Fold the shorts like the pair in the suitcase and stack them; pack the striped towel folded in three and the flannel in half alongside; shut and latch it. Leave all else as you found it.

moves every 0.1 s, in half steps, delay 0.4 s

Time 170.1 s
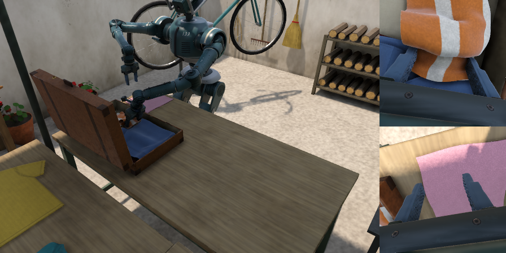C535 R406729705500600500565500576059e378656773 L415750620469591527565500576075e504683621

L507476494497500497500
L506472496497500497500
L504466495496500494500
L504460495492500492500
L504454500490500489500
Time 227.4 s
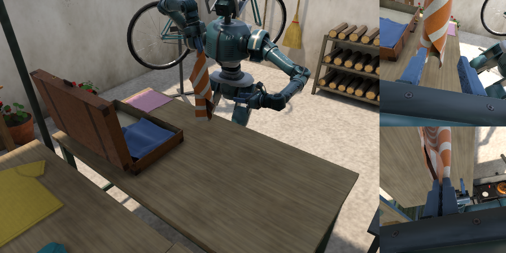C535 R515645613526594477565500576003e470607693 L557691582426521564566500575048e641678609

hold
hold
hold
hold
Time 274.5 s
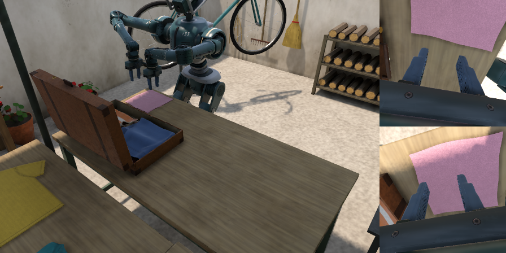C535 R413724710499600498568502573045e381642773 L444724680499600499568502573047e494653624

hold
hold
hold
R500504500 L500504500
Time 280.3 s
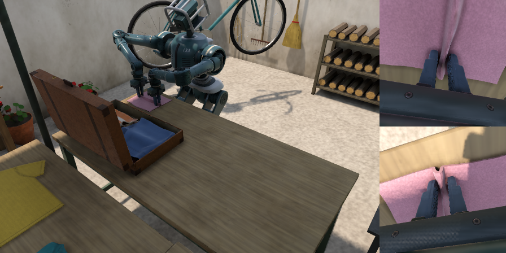C535 R415758715501600500569500573017e379675775 L446758685500600500569500572017e490684626

R499510502502500501496 L503512499499500497496
hold
hold
hold
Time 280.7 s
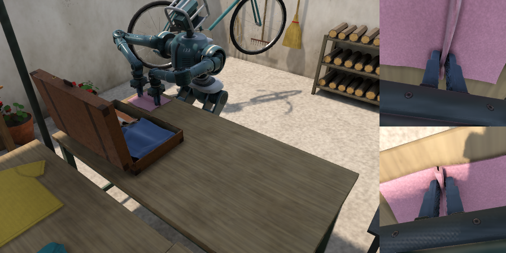C535 R415758715500600499569500573011e379675775 L446758685499600500569500572011e490684626

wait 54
R499500502 L501502498
R499488502 L501490498
R499470502 L500472500
R500452500 L500452500e505468498
R500438500 L501438498e507458499
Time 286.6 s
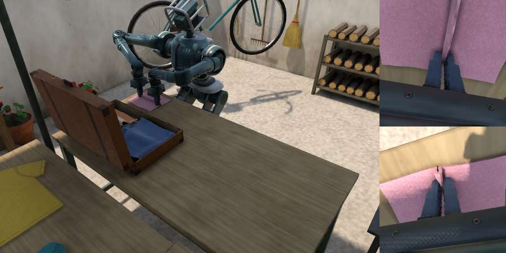C535 R415758715500600500569500573006e379675774 L446758685500600500569500572006e490683626

R499430497 L499430497
R497424497 L497426497
R495424496 L495426496
R493428491 L493428491
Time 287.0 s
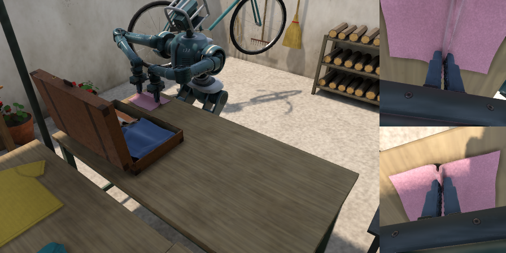C535 R415750715500600500569500573006e380672777 L446750684500600500569500572006e491680626

R491430485500500500500e509466504 L491430485499498502500
R486434477497500501500 L488432477498500504500
R482438470497500503500 L482436470497500503500
R478442460496500505500 L477442462494500504500
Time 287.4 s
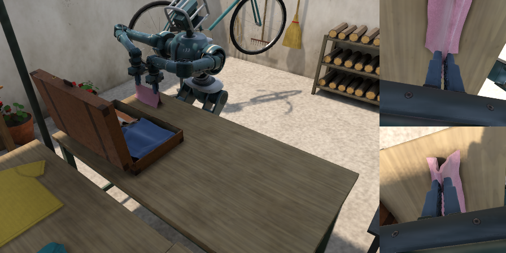C535 R414734714500600500569500573006e382666780 L445734684500600500569500572006e493672626

R472448453495500507500 L475448452494500504500e518472499
R469454445495500507500 L472456444493500506500e519476497
R467462440493500506500 L468464443492500508500
R464472436492500508500 L465472439492498508500
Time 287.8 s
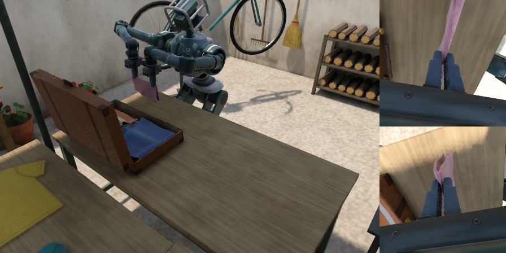C535 R411720708499600498569502573006e384660780 L442720678498600498569503572006e496665625

R463480436490500509500 L464478436490498509500
R463486436489500510500e504488465 L464486436489498510500
R461490435488498512500e504490465 L464492436489498510500
R460494432485498513500e504494465 L463494436486498511500
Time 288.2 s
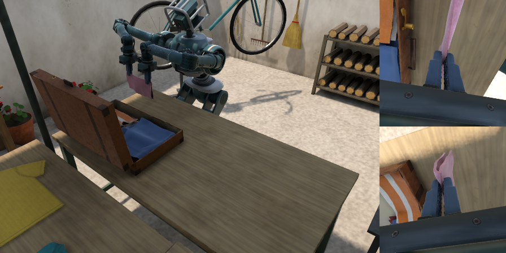C535 R404710696494600493568509572006e385655772 L436710666493600493569510572006e500660625

R456496431485498513500 L459494434485500513500
R455496432485498513500 L457494433485500513500
R455496432485498513500 L458498431486498511500e500500500
R453498434485500513500 L456500435485498513500e497498503
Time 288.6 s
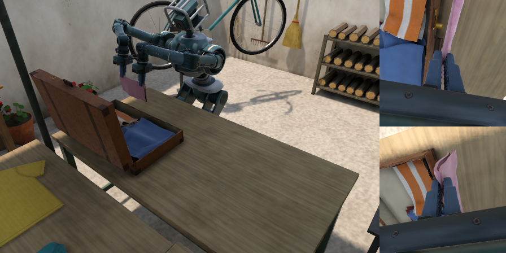C535 R396707682487598485567520572006e385653764 L428708653487598486566520572006e501660624

R451498433485498513500 L454498436485498515500
R450500435483498514500 L454500436485498515500
R450502435482498516500 L454502436483498514500
R449506436482500516500 L453504438483498514500
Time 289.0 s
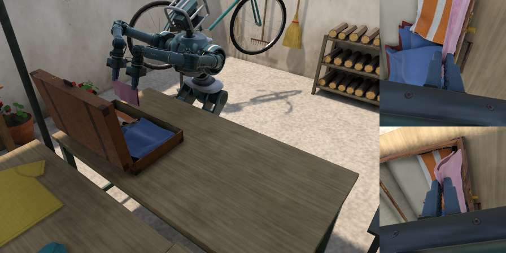C535 R387707667478594475563533570006e386653756 L419707638478594476563533570006e501660624

R449508436482500516500e505510467 L451506437482500516500
R448510438482500516500 L450510439482500516500
R450510439482498516500 L452512440482498516500e482512507
R450514439483498514500 L452514440483498514500
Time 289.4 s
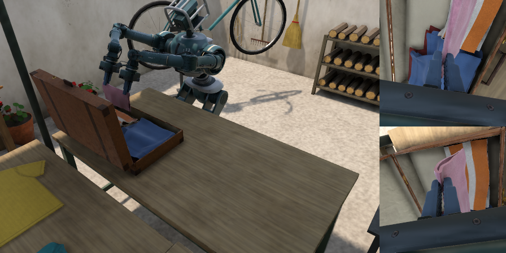C535 R376707653469588464558547566006e387656748 L408707624469588464558547566006e499662625

R449516441483500514500 L452516440483500514500
R451520442483500514500 L456520441485500515500
R454522445483500514500 L456522446485500515500
R455528448485500513500 L455526448485498513500
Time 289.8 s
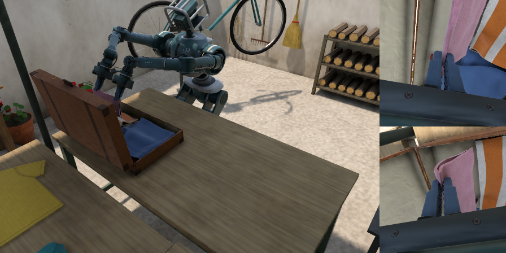C535 R365709639460579454552561560006e388659741 L398709611460579454552561560006e496665626

R454532450485500513500 L457532449485500513495
R455538452486500511500 L459538449486500511500
R459542454486500511500 L460542452486500511500
R462542462489500510500 L463540460489500510500
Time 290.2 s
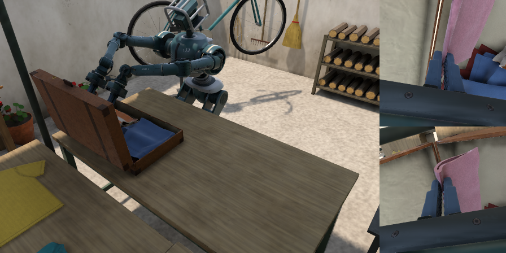C535 R356713627453569445545572552006e389665733 L388713599453569445545573552006e491671628

R470536469492500509500 L469534467492500509500
R477528477493500506500 L477526477493500506500
R483520484494502504500 L485518485494500504500
R490510493 L491510492
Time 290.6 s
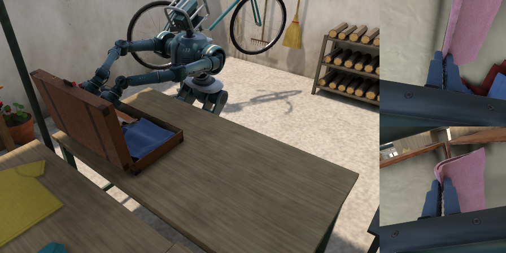C535 R347721616448559439539580545006e392675723 L379721588448559439539580545004e484680632

R496504498499500502500
hold
hold
hold
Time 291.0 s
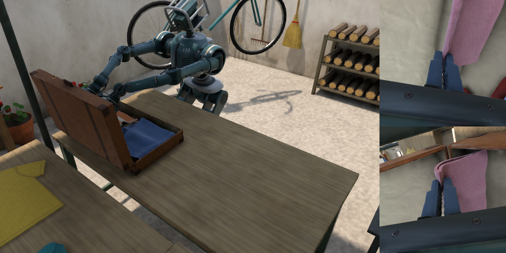C535 R343726612446555436536584541006e396683717 L375726584445555437536584541004e478687638

hold
hold
hold
hold
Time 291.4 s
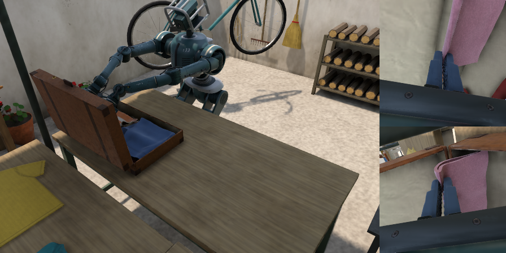C535 R342727612446554436535584541006e396683717 L375727584445555437536584541004e477688639

hold
hold
hold
hold
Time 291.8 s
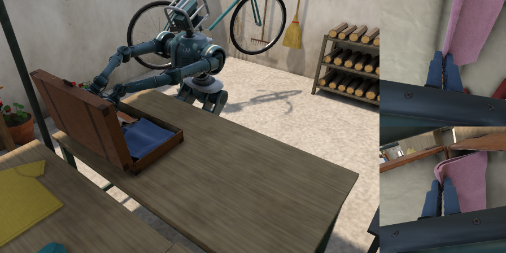C535 R342727612446554436535584541006e396683717 L375726584445555437536584541004e477688639

hold
hold
hold
hold
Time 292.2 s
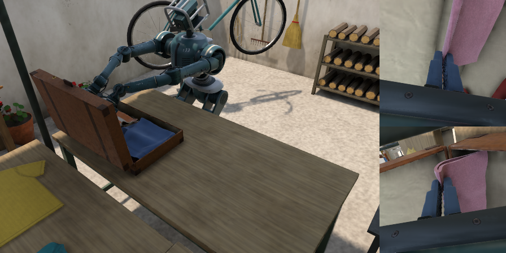C535 R342727612446554436536584541006e396683717 L375726584445555437536584541004e477688639

R500504500 L501504498499498502500
R499512502 L501508498
R501518503 L501512498
R502520505503500499500 L503516499501500498500
R507518509506500496500 L507516505503500497500
R511516516507502494500 L510514511506498496500
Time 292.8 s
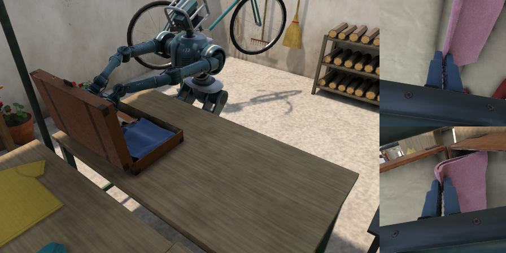C535 R342727612446554436536584541006e396683717 L375727584445555436535584541004e477688639

R514514517509502493500 L515512515508498492500e512486488
R515514520510500491500e492490509 L518514519510500491500
R515514520510500491500 L518516519510500491500
R515512520509500493500 L518516519510500491500
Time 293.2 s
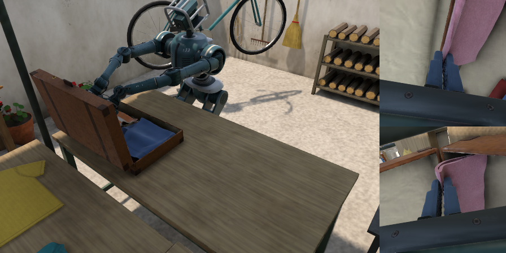C535 R343731613447556437537583543006e396685717 L375730584446556437536583543004e477689639

R515518520509500493500 L516518518508500491500
R514516517510500491500 L514516517508500492500
R514516517510500491500 L514518517509500493500
R513518516508500491500 L515520515510500491500
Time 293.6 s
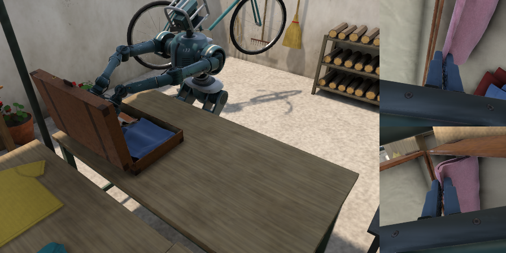C535 R347734617450563441541577548006e394682719 L379733588449563441540578548004e480686636

R513520515508500491500 L513522515510500491500
R511522514510500491500 L513522515510500491500
R511522514509500493500 L513524515510500491500
R511522514509500493500 L511524514510498491500
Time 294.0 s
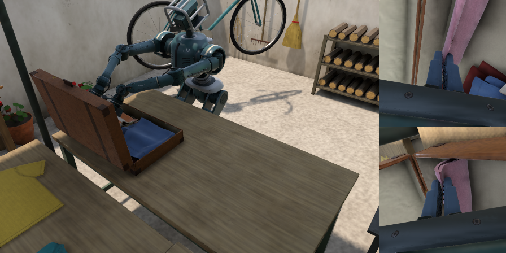C535 R350737620454570446546571553006e393682721 L382736592453569445545572553004e481686634

R510524513509500493500 L510524511508498491500
R508524512509500493500 L509522510508500492500
R509524510507502494500 L509524510508500492500
R509522508507502494500 L509524508508500492500
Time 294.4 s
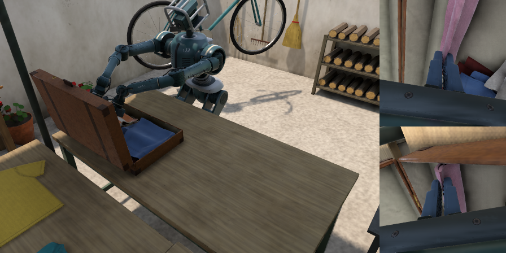C535 R353742623458576451550565558006e392683722 L385741595457576451549565558004e482688633

R508520508507500494500 L508520508507500494500
R504516506 L506514507
L503508503503500499500
hold
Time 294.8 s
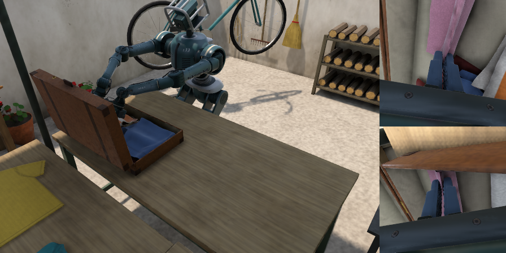C535 R355747626462581456553559561006e393685722 L387746597462581455552559562004e481690634

hold
hold
R499496502 L500492500
R499494502 L498482499
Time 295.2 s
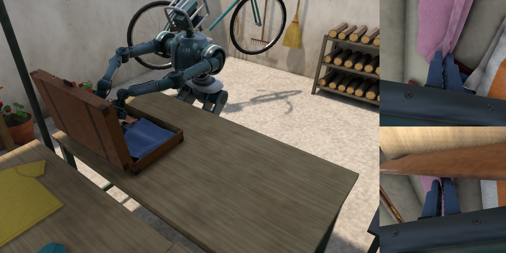C535 R356750627464583458554555563006e393686721 L388749599463583457553556563004e481691635

R500490500 L498474499
R500490500 L496470498
R502490501 L496472498
R503492503 L497478501
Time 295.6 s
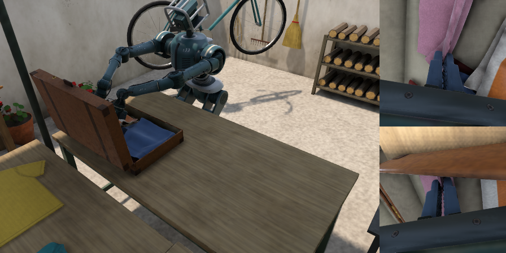C535 R356750627464583458554555563006e393686721 L388748598463583458553556563004e481691635

R503494503499500502500 L500484500498500499500
R503498503 L501490503
R504500506 L505498504
R508502508499500502500 L509504508
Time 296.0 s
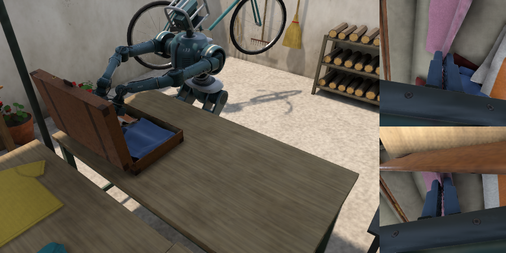C535 R356747627464583458554555563006e392685722 L387743598464583458554556563004e481688635

R507506509 L512508512
R507510509497500501500 L513512515
R506510507497500501500 L511518514
R506510507497500501500 L510520511500500500500
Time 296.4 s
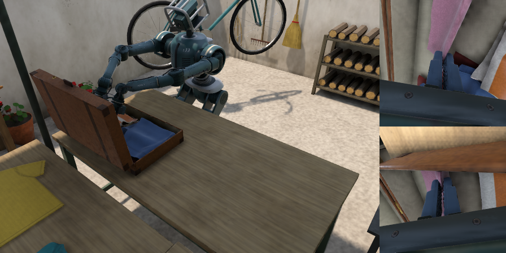C535 R357747628463583458554556563006e391683723 L387741599464583457554556563004e481687634

R505510504499500502500 L508516508
R503510503499500502500 L505510504
L502506501500500500500
R500502500
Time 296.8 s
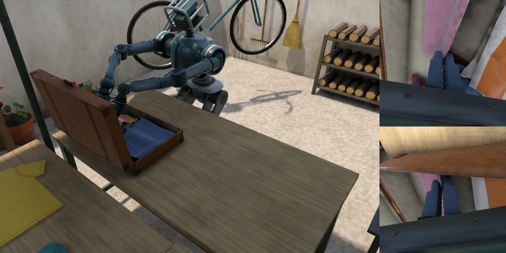C535 R358749630462581456553558562006e390683726 L390744602463582457553557563004e484687631

hold
hold
hold
hold
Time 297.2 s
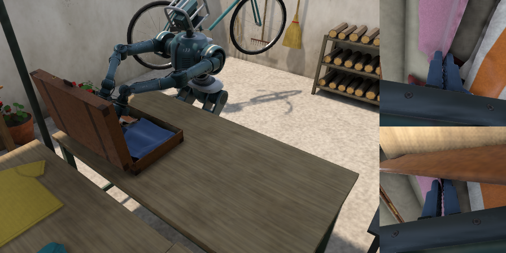C535 R359750631461581455552559561006e389683727 L391746603463582456553557562004e485688630

R500496500500500500504 L502498501499500502510
R502492501497500501515 L501494503499500502517
R503486503 L504486506
R505480509501500498507 L505480509501502498507
R508474512503500497500 L508476512
R511470514503500497500 L509474515503500497500e506476496
R513470516503500497500 L508472517506500496500
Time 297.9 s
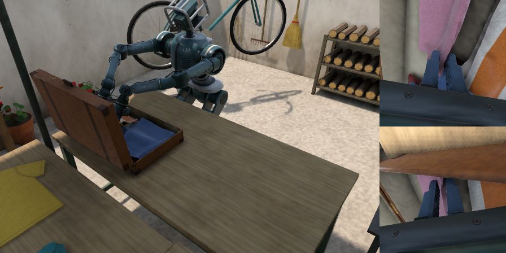C535 R359750631461580455552560561017e389683727 L391746603462581456553558562016e486688629

R510470517504500495500 L509472515506500496500
R511472516507500494500 L506474516504500495500
R511470516507500494500 L505476513504500495495
R507470518507500494500 L503478514506500496500
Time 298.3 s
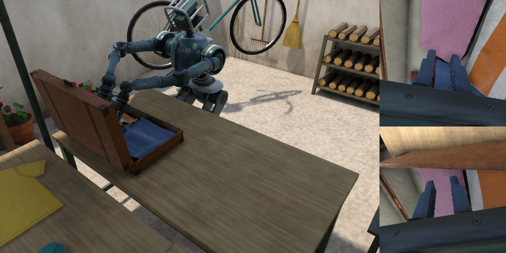C535 R361745633462581456553558562024e388679729 L392741605463582457554557562023e488684628

R507470518507500494500 L503478512506500496497
R508470517507500494500e500478509 L502478512507500494500
R505470518506500496500e501476513 L500480509505500493500
R503470519506500496500 L500482509504500495500
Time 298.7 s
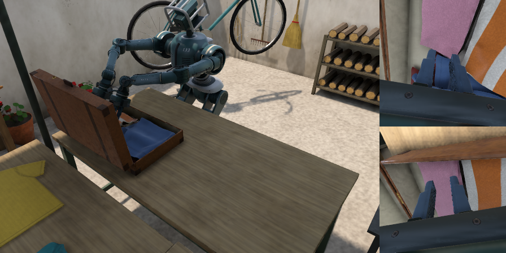C535 R363738637465584459555554564024e387675732 L394735608466585460556553564018e488681628

R503472519507500494500 L499484508504500495497
R503476514505500493500 L499486508506500496500
R502482512503500497500 L498490505
hold
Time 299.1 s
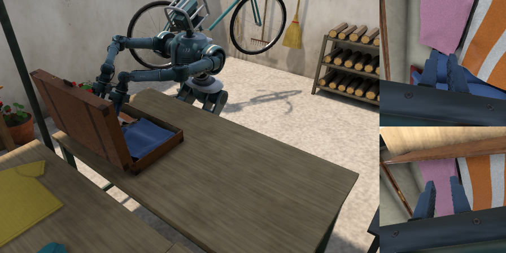C535 R364731641468587463557549566024e387670735 L394730611469588464558548567015e487678629

hold
R500500500
L500500500
R501498503 L502502501501500498503
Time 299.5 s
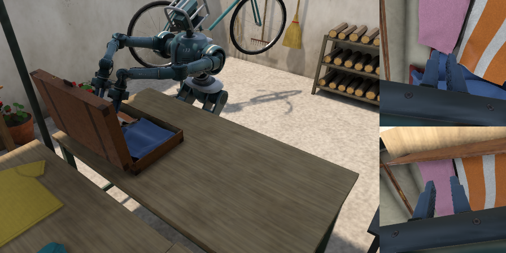C535 R365726644471590466558544568024e386668737 L394727612471590467559544568012e486677631

R505494513 L507510503504500495500
R509490524 L513518506508500492494
R513486530501500498500 L517522505509498493500
R515486531 L517524505510498491500
R518488530 L516526503510500491500
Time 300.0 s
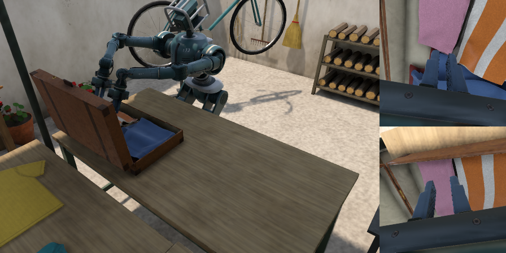C535 R365726644471590467558544568024e386668737 L394727612471590467559544568015e485677631

R516490529 L514526502510500491500
R518488530 L514528497508500491500
R517490531 L513530495508500491500
R517490531 L512532492509500493503
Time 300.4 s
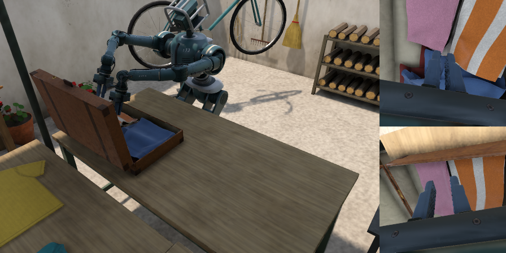C535 R368723650472590467559543568024e385665743 L397732613477593473560536571009e486679630

R518492530 L511530490507500494503e497508503
R518492528 L511530490507500494496
R518494530 L510530491506500496500
R520494530 L510532491503500497500
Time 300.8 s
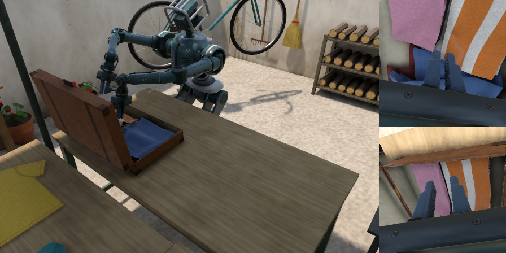C535 R371721657472590467559543568024e384663750 L400738613483596479563527573009e485683631

R518494528 L508526491
R513496516 L507516494
R505500509 L503504497
R510500513e502492510 L500494500
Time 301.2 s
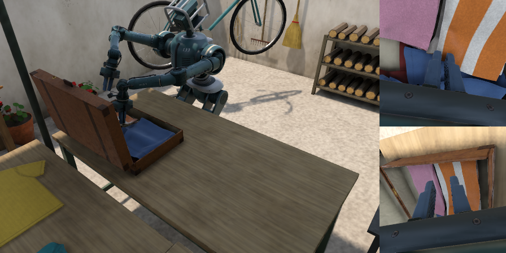C535 R375719663472590467559543568024e383662756 L403745611487598485564520574005e484686631

R516498522 L500486500
R523496527 L501474503
R522498529 L500466504
R520498528 L499462506499500502500
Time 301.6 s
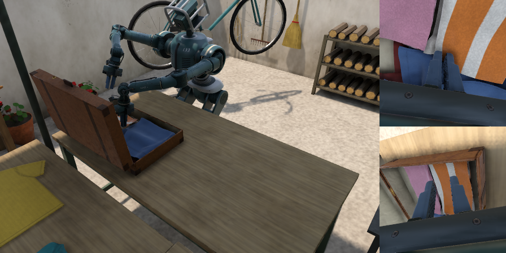C535 R378718667472590467559543568024e382661759 L404748610487598485564520574005e485688630

R521498527 L501464507497500501504
R522498525 L502464505494500504500
R523498523 L503468508493500506505
R524498521 L503468508493500506500
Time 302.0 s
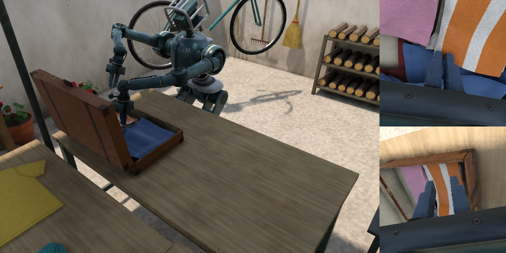C535 R382718673472590467559543568024e383660764 L404743610487598485564520575005e486685630

R526498520 L504468511493500506500
R527500518 L506468511493500506500e520472489
R528500516 L507468514493500506503
R529500515e505490504 L509468515493500506500
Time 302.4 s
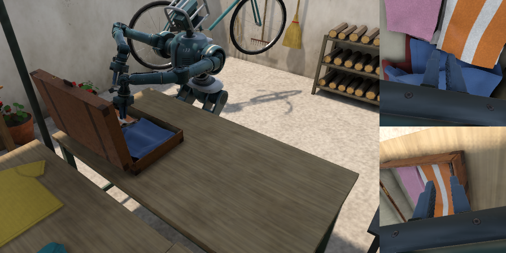C535 R387717678472590467559543568024e383660769 L405736612485597481563524574011e489681628

R529500513e504490502 L510468517492500508500
R532500512e503492499 L510468517492500508500
R530500511e503492499 L510470517493500506500
R517500505 L506480511
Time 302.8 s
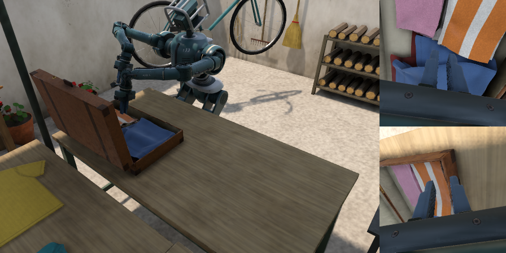C535 R392717682472590467559543568024e383660771 L406729614480595476562531572014e492676625

R505500502 L503494503499500502503
L500500500500500500500
L500500500
L499500502
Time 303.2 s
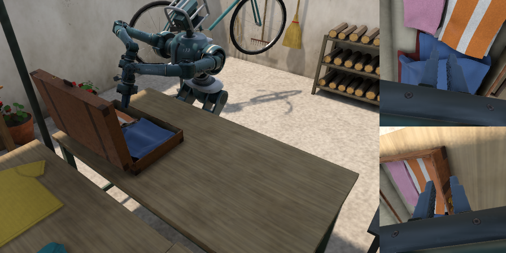C535 R399717685472590467559543568024e384658771 L408722618475592471560538570014e496672623

hold
hold
hold
B500502495
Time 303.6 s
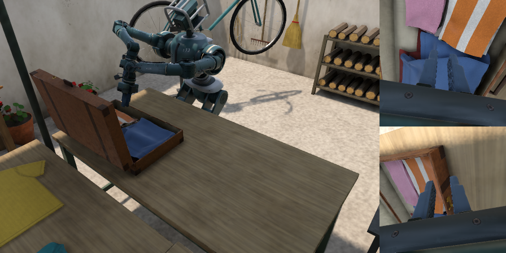C535 R400717685472590467559543568024e384657771 L408721618475592470560539570017e497671623

B499508481
B499515463
B499520449
B499522444
B499520448
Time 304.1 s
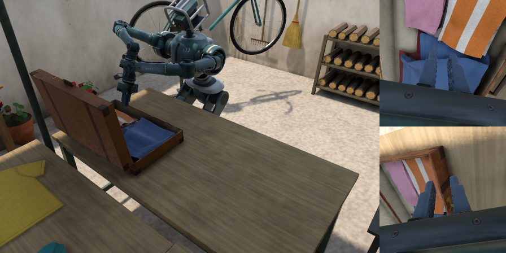C535 R399717686472590467560543568024e384657771 L407721619475592470561539569017e496671623

B499515460
B499508480
hold
hold
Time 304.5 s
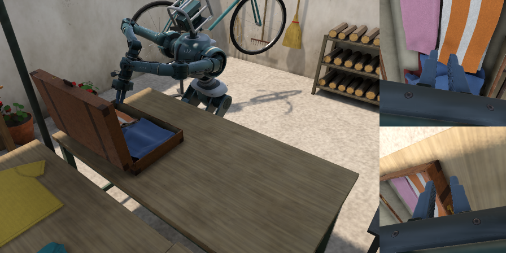C535 R399717697467590472569543558024e396657782 L397721629471592475570539560017e487671620

hold
hold
hold
L507488484497498503500
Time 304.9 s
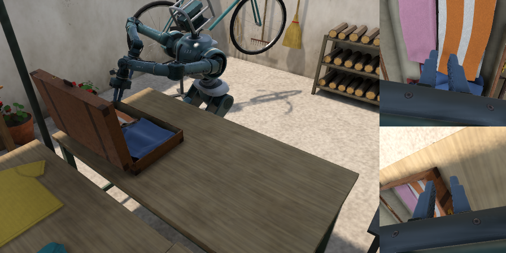C535 R400717700466590474572543554024e403657788 L394721633469592476573539556017e482671619

L515478465492498508500
L520472459492498509500
L519472456492496509500
L517470455492496509500
